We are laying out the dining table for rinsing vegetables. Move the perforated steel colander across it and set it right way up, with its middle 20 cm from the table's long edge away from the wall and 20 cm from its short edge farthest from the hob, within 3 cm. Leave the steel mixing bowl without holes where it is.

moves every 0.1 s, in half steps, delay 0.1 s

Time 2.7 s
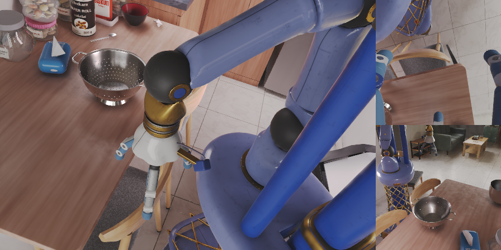C546 R504630339500600500412500453142t500418647i571541647m429541647e573539372

hold
R499500502t500506500i495497500m505497500
R499500506t500512500i490494500m510494500
R499500513t500511500i490494500m510494500
R498498519499500502500t500509499i491495499m509495499
R497498527t500506500i491495500m509495500
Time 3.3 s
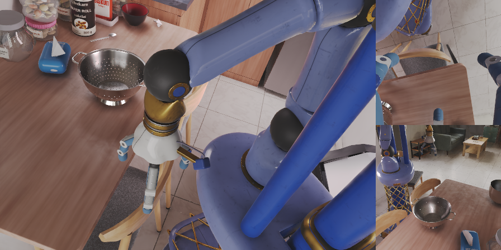C546 R504630340500600500412500453126t500429647i561535647m439535647e573539372

R496500533499500502500t500505500i490495500m510495500
R493500541499500502500t500506500i490494500m510494500
R492500549498500504500t500507500i490494500m510494500
R491500555498500504500t500508500i490494500m510494500
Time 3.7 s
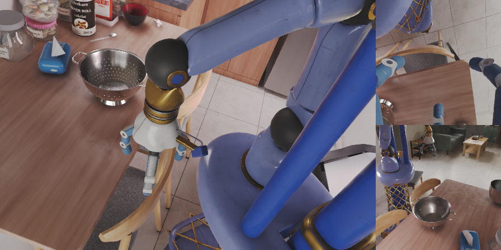C546 R502630347498600499412498453103t500437647i550529647m450529647e575539374

R491498560498500504500t500508500i496498500m504498500
R492498564t500508500i496498500m504498500
R492500568498500504500t500508500i497498500m503498500
R492500573498500504500t500497500i498499500m502499500
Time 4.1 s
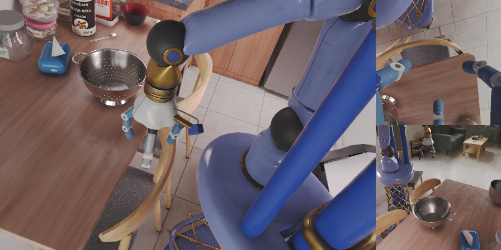C546 R500629360496600497412495453085t500447647i542524647m458524647e578538376

R493498576500500504500t500508499i486492497m514492497
R491498579499500506500t500503500i499499500m501499500
R492500584498500505500t500505500m498501500
R492502588498500505500t500501500
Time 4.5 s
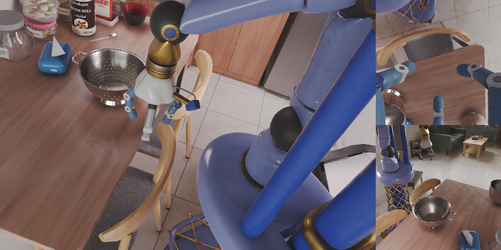C546 R498629376492600495412491453067t500453646i534519646m466519646e579538379

R491504590499502506500
R494504593500502504500
R495504596498500504500
R494506598498500505500
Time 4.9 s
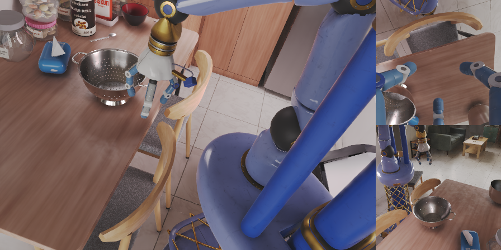C546 R496630396489599493413487453074t500454646i539522647m461523646e577538380

R494510598499500506500
R496510599499500506500
R497508597499500506500
R495508596499502506500
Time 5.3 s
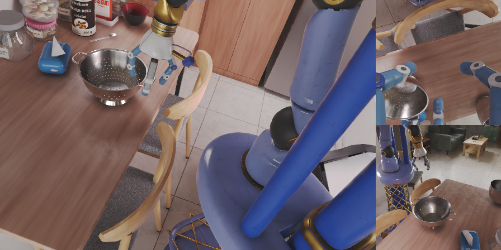C546 R495632417485598491413482453075t500454646i539522647m461523646e569540384

R491510594498502505500e447518527
R489514594498500505500
R491514590499500506500
R496514588499500506500
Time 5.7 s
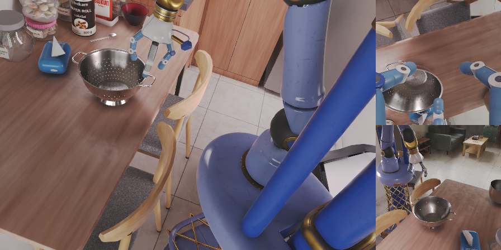C546 R493634438481598489414478454075t500454646i539522647m461523646e558544391

R499514587499500506500
R497518586499500506500
R496522583498502505500
R497524577498502505500
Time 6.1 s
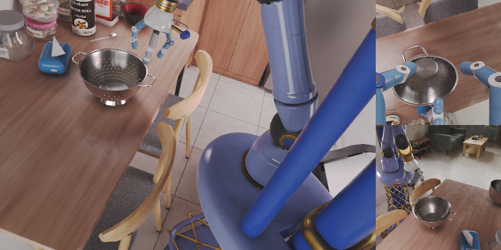C546 R492637457477597487415474454075t500454646i539522647m461523646e549550402

R497524571499500506500e474538550
R498526565499500506500
R498528558
R499530552500502504500
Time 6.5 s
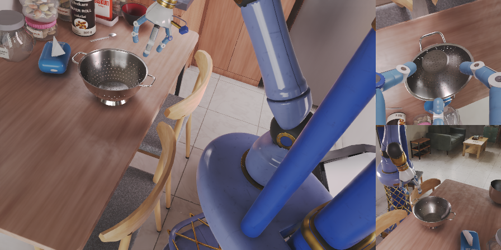C546 R491643473474595485416470455075t500454646i539522647m461523646e543559413

R496530544
R497528536498500504500
R500528530498500504500
R501526522
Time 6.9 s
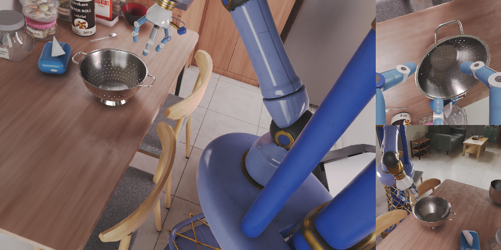C546 R490649483472595484417468455075t500454646i539522647m461523646e541566422

R498522514501500503500
R497516507
R498512504
R499506502
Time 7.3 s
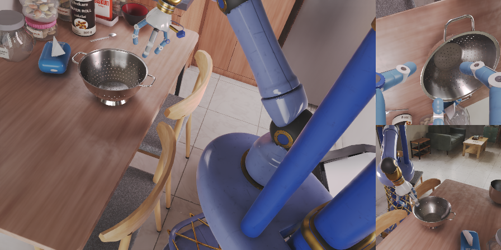C546 R490654486470594484417466455075t500454646i539522647m461523646e540570426

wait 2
Ri499500500
R498502499t500505500i495498500m504498500
R498506499
R497512501t500505500i496497500m504498500
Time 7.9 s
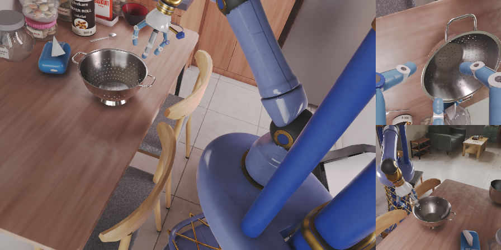C546 R489655487470594484417466455073t500455646i538522647m461522646e540571426

R497518501t500501500i499499500m501499500
R497522501t500507499i491494498m509495499
R496526500t500502500i498499500m502499500
R496532498t500505499i493496498m506496499
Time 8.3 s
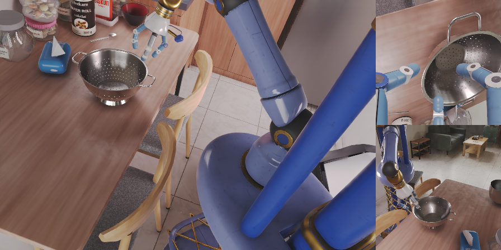C546 R489659487470594484417466455062t500461646i533519647m466520646e539572427

R496536498t500499501i503502501m498501501
R498538499
R499540502e489518506
R499536502e489518506
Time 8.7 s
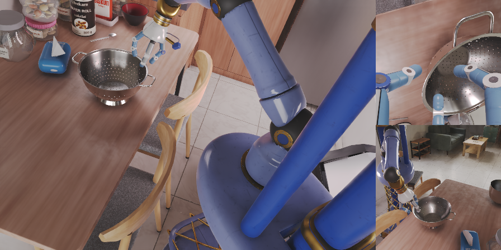C546 R488667487470594484417466455058t500463647i531518647m468518647e538575429

R498534499e490516507
R500532500
R499528502
R497524501
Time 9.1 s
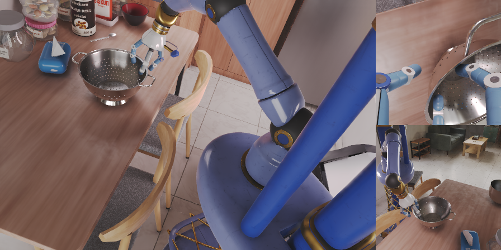C546 R488674487470594484417466455060t500462647i533519647m467519647e536579431

R497520501
R498514499
R499508497
R501504498
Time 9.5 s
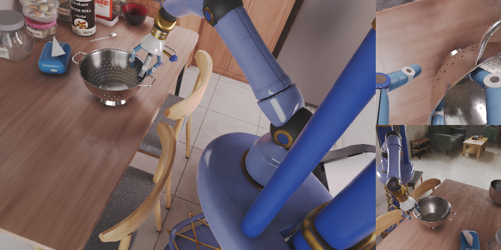C546 R487679487470594484417466455060t500462647i533519647m467520647e535581432

hold
hold
Rt500504500i497498500m503498500
Rt500506500i495497500m505497500
Rt500506500m505497500
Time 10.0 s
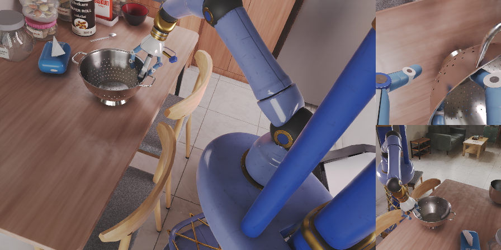C546 R487680487470594484417466455057t500464647i531518647m468519647e535581432

Rt500506500i495497500m505496500
Rt500506500i495497500m505496500
Rt500506500i495497500m505496500
Rt500506500i495497500m505496500
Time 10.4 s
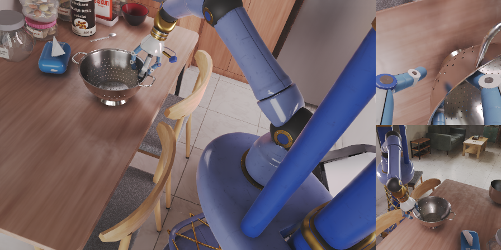C546 R487680487470594484417466455042t500472647i525515647m475516647e535581432

Rt500506500i495497500m505496500
Rt500506500i495497500m505496500
Rt500506500i495497500m505496500
Rt500506499i495497499m505496499
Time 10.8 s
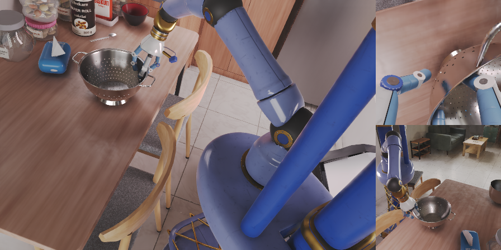C546 R487680487470594484417466455028t500480647i520512647m480512647e535581432

Rt500506499i495497499m505496499
Rt500505500i495497500m505496500
Rt500504500i496497500m504497500
Rt500504501i496497500m505497500
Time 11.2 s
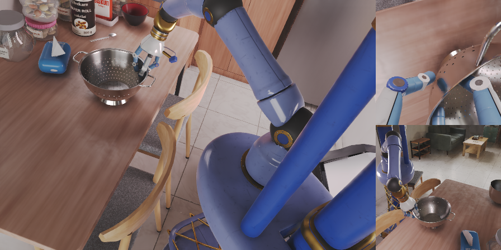C546 R487680487470594484417466455016t500487646i514509647m486509647e535581432

Rt500505500i495497499m505496499
Rt500505500i495497500m506496499
Ri498498500m505496499
Rt500500499i500500499m505496499
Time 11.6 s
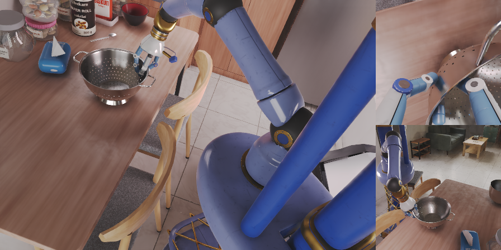C546 R487680487470594484417466455007t500491647i510507647m490507648e535581432

Rt500500499m506495499
Rt500508496i492494495m508494495
Rt500520489i478486485m521486483
Rt500529481i468480473m531480470
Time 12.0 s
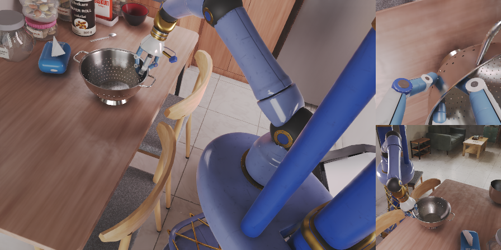C546 R487680487470594484417466455001t500492647i507506645m495506646e535582432

Rt500531477i467479469m532478466
Rm531478467
Rt500530478i468480469
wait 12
R500496500
hold
hold
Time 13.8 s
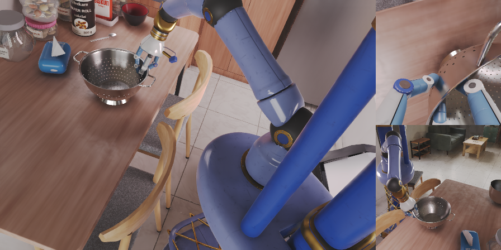C546 R487680487470594484417466455000t500493646i506505645m496506646e535581432

hold
R500496500
R501492498
R503488499
R502484501
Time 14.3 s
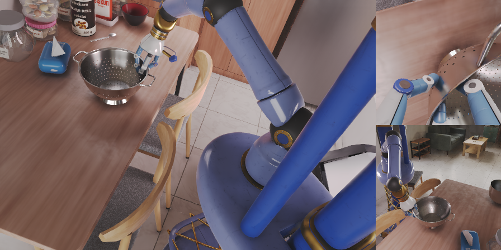C546 R487679487470594484417466455000t500493646i506506645m496506646e535581431

R501480498
R500476496
R498472495
R500472496
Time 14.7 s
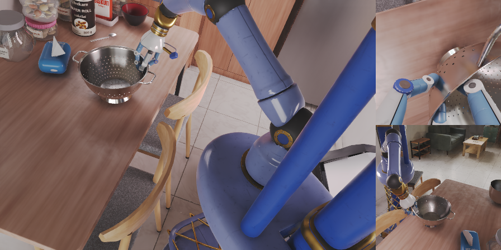C546 R487675486471594484417467455000t500493646i506505645m496506646e536579430

R500472496498500504500
R500472496m531478466
R499476493
R497482492
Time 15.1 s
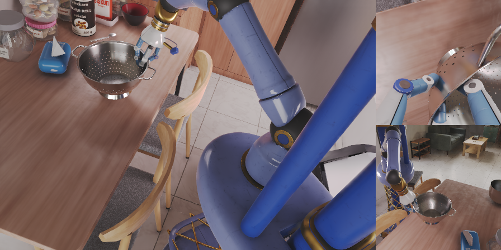C546 R487669485470594484417466455000t500493646i506505645m496506646e537576429

R497486492t500529479
R500490496497500503500
R501492498
R500496500
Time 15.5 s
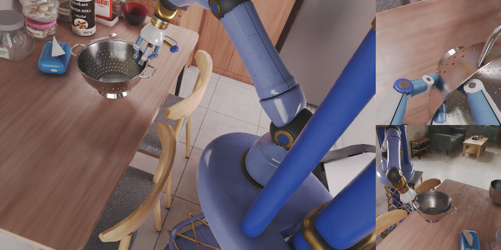C546 R486667484470594484417466456000t500493646i506505645m496506646e537574427

Ri468479468
hold
hold
R500496496
R499496493
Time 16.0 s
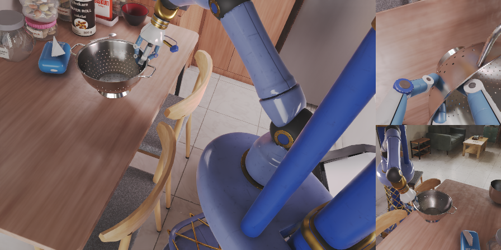C546 R486667484470594483417466456000t500493646i506505645m496506646e537574428

R498496486
R495496481
R492496473
R490496467e492486474
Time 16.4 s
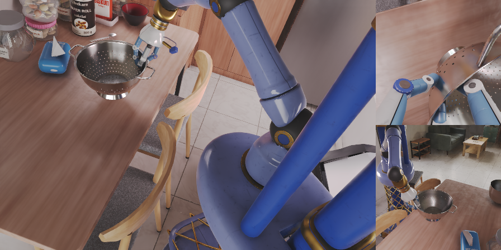C546 R486667481470594483417466456000t500493646i506505645m496506646e537572426

R487494459e493482471
R486492452
R486492448498500504500
R483492444
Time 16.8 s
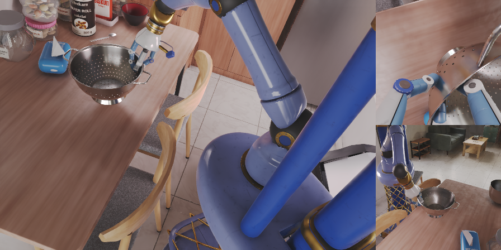C546 R483666473470594484417466456000t500493646i506505645m496506646e536569420

R482492442
R482494442
R479494438
R476494435497500503500
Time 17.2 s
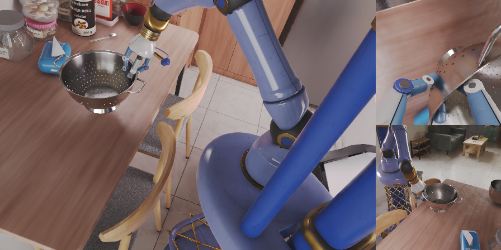C546 R479665460469594484418465456000t500493646i506505645m496506646e536563413

R475492432t500529480
R474490430
R473490427
R470492428498500504500e496486459
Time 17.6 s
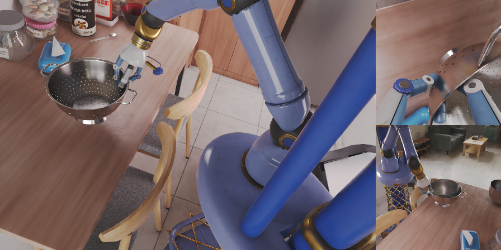C546 R474664445469593483418464456000t500493646i506505645m496506646e537559405

R470494428e495490461
R472494429e499490467
R474494430e502490470
R476496430497498503500e501492472
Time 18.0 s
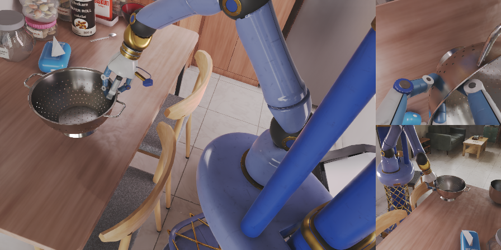C546 R467663430468593483418464456000t500493646i506505645m496506646e536557396

R477500433e501494474
R478502436498500504500e500496476
R477504438e499498478
R478504440498500504500e496500479
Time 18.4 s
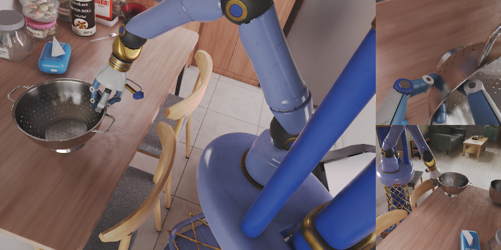C546 R462664415468593482418463456000t500493646i506505645m496506646e536555390

R478506445e493502482
R479508447i468479467e492504483
R483514455m532478465e490506489
R485522465498500504500t500528480e487510494
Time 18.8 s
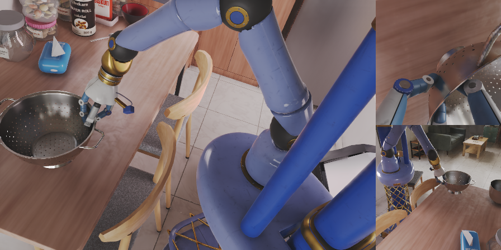C546 R457666402467593482418463456000t500493646i506505645m496506646e534556384

R491528476e484512502
R496528485e486512507
R500524496e489512510
R500522500e491510511
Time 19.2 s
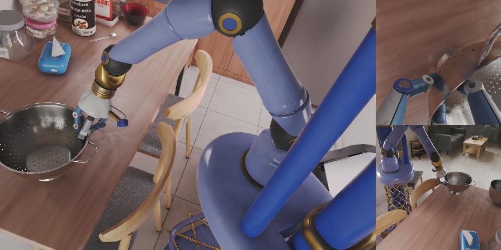C546 R455672397467593482418462456000t500493646i506505645m496506646e531559383

R500514500e495506511
R501508498498500504500e498504510
Re499502506
hold
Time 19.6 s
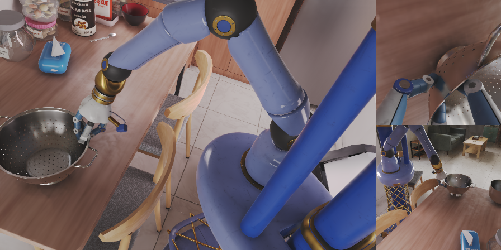C546 R455676396466592482419462456000t500493646i506505645m496506646e529561384

R502498501
hold
hold
R501498498
